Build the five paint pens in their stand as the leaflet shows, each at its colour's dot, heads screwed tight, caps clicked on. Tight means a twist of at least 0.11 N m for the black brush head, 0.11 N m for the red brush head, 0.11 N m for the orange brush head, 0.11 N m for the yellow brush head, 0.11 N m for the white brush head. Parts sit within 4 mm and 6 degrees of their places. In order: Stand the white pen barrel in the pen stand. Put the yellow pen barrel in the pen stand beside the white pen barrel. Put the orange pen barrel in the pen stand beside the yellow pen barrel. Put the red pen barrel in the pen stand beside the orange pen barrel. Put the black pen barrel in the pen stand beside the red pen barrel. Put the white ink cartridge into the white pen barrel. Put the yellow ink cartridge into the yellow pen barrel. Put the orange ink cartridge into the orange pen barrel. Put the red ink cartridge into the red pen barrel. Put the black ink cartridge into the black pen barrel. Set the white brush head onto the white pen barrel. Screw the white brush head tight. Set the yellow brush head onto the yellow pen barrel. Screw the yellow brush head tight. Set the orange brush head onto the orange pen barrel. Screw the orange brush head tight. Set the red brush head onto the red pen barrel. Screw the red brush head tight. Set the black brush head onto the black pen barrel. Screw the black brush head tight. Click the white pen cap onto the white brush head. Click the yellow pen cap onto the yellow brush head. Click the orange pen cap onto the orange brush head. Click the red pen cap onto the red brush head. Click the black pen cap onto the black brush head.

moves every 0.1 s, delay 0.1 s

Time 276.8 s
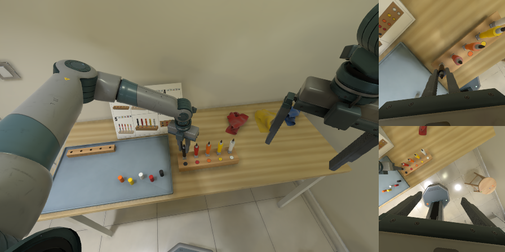C548 R569583304500600500586500450128e649533286 L497672365500600500583500444023e424563349

L499501500501543499500
L499501500501523500500
L500501500501511500500
hold
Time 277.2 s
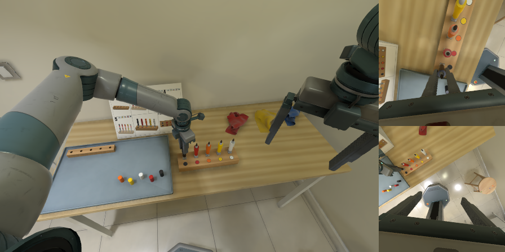C548 R569583304500600499586500450128e649534286 L497672364500600500549500413023e425561349

hold
hold
L499501499501500500515
L499501499500495500510
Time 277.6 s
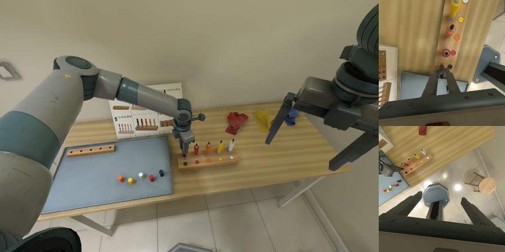C548 R569583304500600499586500450128e649534286 L497672365500600500547500412028e425561349

L500501499500475500500e492518496
L500499499500452499500
L499499498501435499500
L499498499501427500500
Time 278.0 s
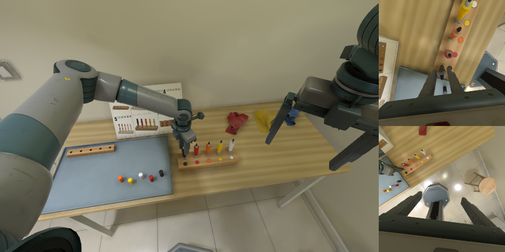C548 R569582304500600499586500450128e649533286 L497672364500600500578500437033e422566348

L499499498500424500500e496512497
L500499499500423500500
L499499499500423500500
L500499499500423500500
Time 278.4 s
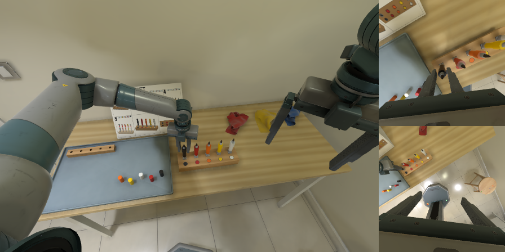C548 R569582304500600500586500450128e649533286 L497672364500600500600500505033e421570347

L499499498500423500500e497511497
L499499498500422500500
L499499499500422500500
L500499499500423500500
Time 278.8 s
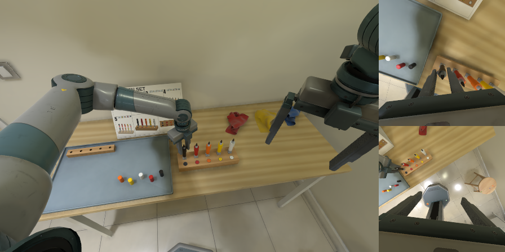C548 R569582304500600499586500450128e649533286 L497672364500600500562500579033e419574346

L500499499500423500500e500513497
L500499500500423501500
L500500499500423500500
L499500500500422500500
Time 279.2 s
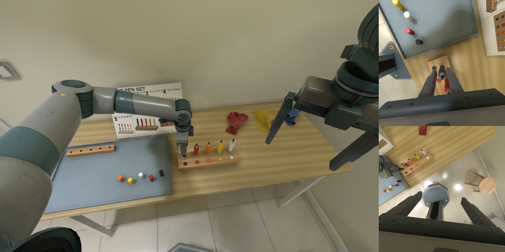C548 R569582304500600499586500450128e649533286 L497672364500600500482500598033e419578344

L499500499500422500500e498514495
L499499499500422500500
L499499499500423500500
L499499499500423500500
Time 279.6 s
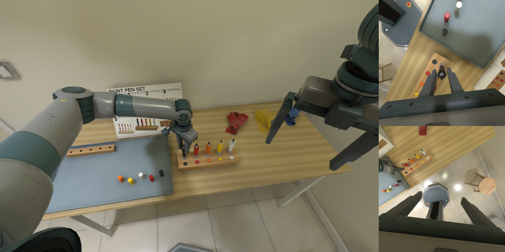C548 R569582304500600499586500450128e649533286 L497672364500600499414500551033e418583343

L499499500500423500500e500516494
L499500500500423500500
L500500500500423500500
L500500499500427500500e501516494
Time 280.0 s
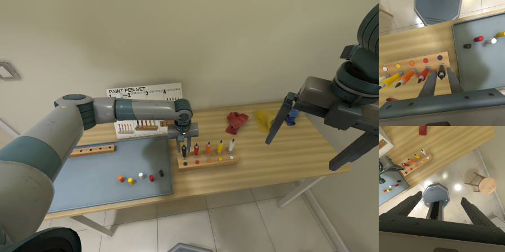C548 R569583304500600499586500450128e649533286 L497672364500600499405500469033e417588340

L500499498500433500500
L500499499501452500500
L500499498501473500466
hold
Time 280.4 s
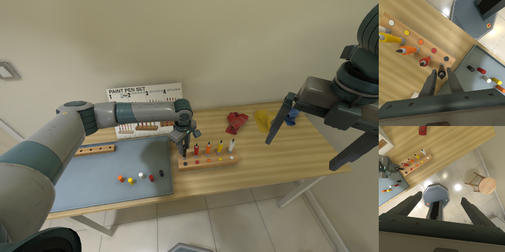C548 R569582304500600499586500450128e649533286 L497672364500600500445500417031e417592339

L499499499500501500500
L499499499500523500500
L499499499500547500500e502487506
L499499498500566500500
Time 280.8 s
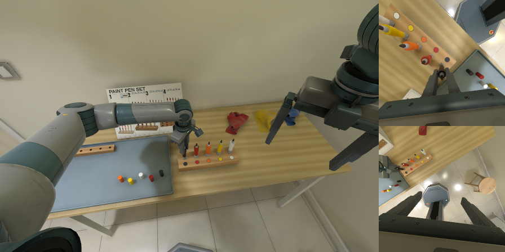C548 R569582304500600499586500450128e649533286 L497672364500600500439500421023e417591339

L499499499500574500500
L499499499500576500500e503483508
L499499499500577500500
L499499499500577500500
